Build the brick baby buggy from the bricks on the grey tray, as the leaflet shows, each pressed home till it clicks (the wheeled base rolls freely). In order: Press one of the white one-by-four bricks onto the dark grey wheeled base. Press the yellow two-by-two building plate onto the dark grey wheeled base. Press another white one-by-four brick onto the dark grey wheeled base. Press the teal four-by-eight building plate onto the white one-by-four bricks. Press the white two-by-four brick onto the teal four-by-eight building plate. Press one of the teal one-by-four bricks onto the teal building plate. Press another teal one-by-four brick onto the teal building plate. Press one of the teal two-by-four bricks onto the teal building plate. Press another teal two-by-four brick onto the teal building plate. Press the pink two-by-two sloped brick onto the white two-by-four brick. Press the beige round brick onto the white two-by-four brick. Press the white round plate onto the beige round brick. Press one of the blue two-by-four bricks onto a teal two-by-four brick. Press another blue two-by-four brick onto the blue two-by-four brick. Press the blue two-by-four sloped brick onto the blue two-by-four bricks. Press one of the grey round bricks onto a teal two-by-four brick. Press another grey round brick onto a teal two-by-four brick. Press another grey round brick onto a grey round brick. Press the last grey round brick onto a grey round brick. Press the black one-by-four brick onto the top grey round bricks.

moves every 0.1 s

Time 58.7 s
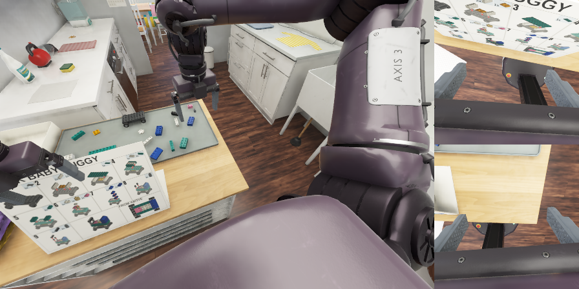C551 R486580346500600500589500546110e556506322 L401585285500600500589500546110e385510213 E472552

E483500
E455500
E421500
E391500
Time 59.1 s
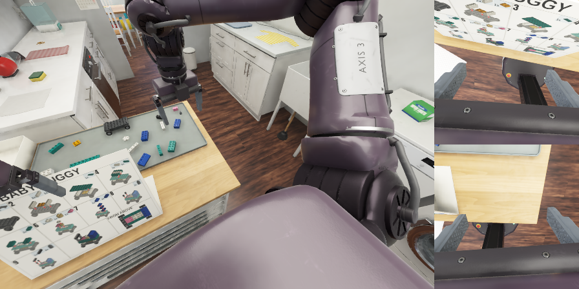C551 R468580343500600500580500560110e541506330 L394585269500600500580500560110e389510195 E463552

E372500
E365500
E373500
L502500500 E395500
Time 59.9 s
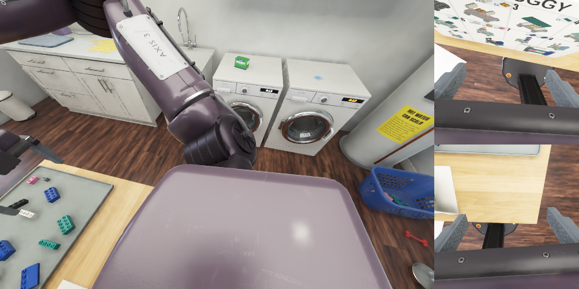C551 R398580285500600500512500599110e457506329 L401586181500600500512500599110e451511126 E416552

hold
hold
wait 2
E507500
E527501
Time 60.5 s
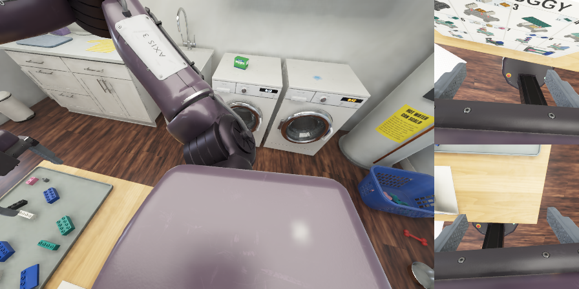C551 R398580286500600500513500599110e458506330 L400586182500600500513500599110e450511127 E417552

E557502
E589503
E617503
E637504
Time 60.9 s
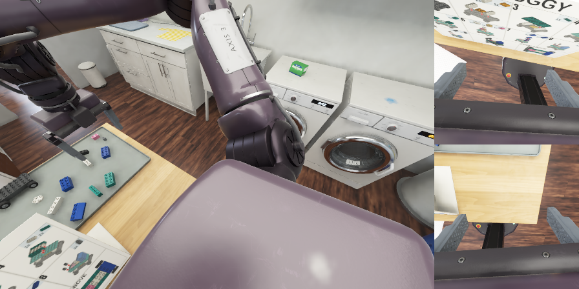C552 R427580321500600500550500587110e499506338 L389585224500600500550500587110e413510154 E439553

E647504
E646504
E634504
E612503
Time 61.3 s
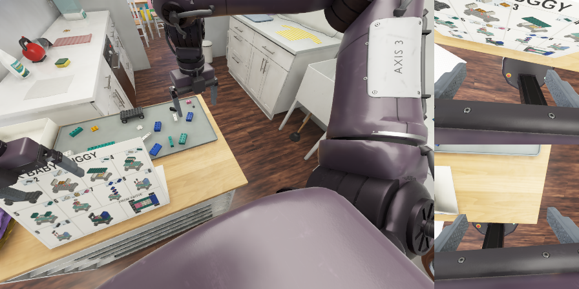C553 R492579348500600500591500541110e561505319 L405585291500600500591500541110e384510220 E475554

E582502
L501499499
hold
hold
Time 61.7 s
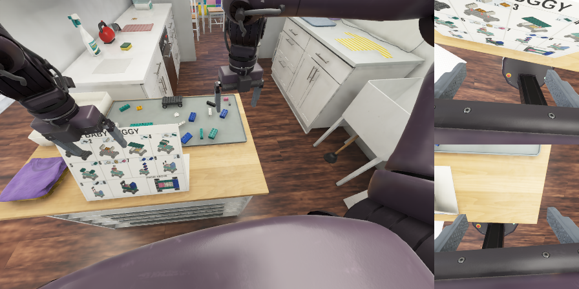C553 R517579347500600500598500521110e578505304 L419585310500600500598500521110e384510245 E488554

hold
hold
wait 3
B499497502
B498493505
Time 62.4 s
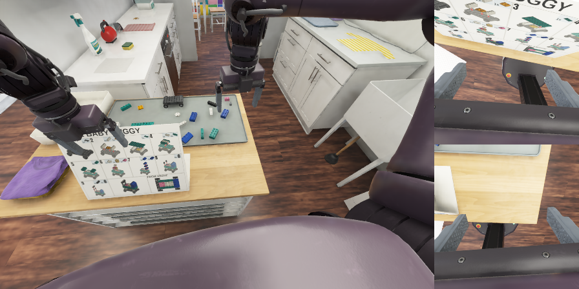C553 R518579346500600500598500520110e579505303 L420585310500600500598500520110e384510246 E488554

B497489509
B496485513
B495480516
B494476519
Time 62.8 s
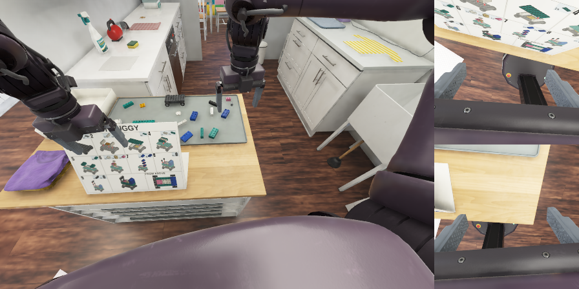C553 R518579346500600500598500520110e578505303 L420585310500600500598500520110e383510247 E488554

B493472523
B492468526
B491464529
B490460532
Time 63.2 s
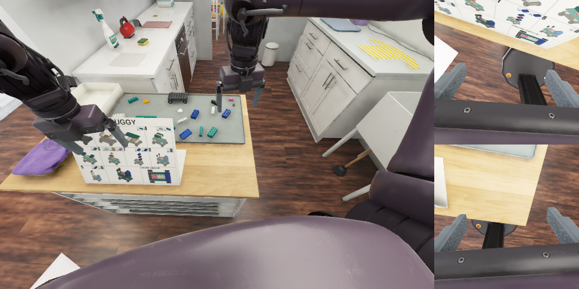C553 R518579346500600500598500520110e578505303 L420585310500600500598500520110e382510247 E488554

B489456535
B489453538
B488450541
B487447543
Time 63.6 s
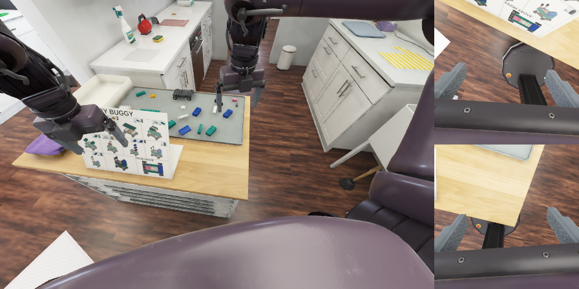C553 R518579347500600500598500520110e577505303 L420585310500600500598500520110e381510248 E488554

B487444545
B487441547
B486439549
B485437551
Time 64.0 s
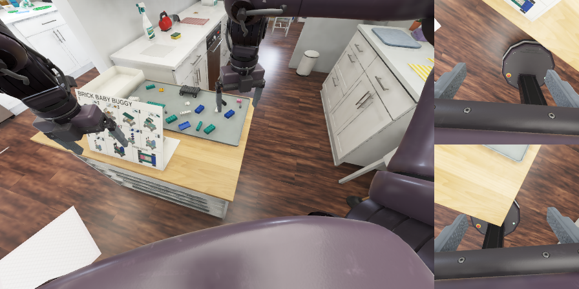C553 R518579347500600500598500520110e577505303 L420585311500600500598500520110e381510249 E488554

B485435553
B485433554
B485432555
B484431555
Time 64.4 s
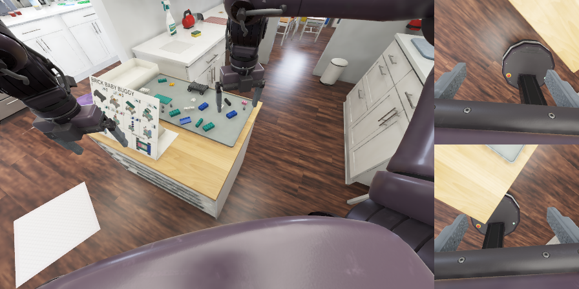C553 R517579347500600500598500520110e576505303 L420585311500600500598500520110e380510249 E488554

B484430556
B484429557
B485430557
B485430556
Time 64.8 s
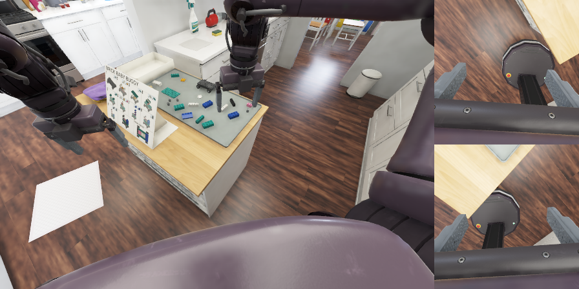C553 R517579347500600500598500520110e576505303 L419585311500600500598500520110e380510249 E488554

B484430556
B484430556
B485431556
B485432555
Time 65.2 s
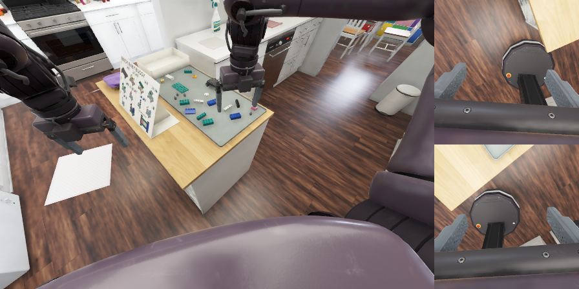C553 R517579347500600500598500520110e576505303 L419585311500600500598500520110e380510249 E488554

B485434553
B485435552
B486437551
B486440549
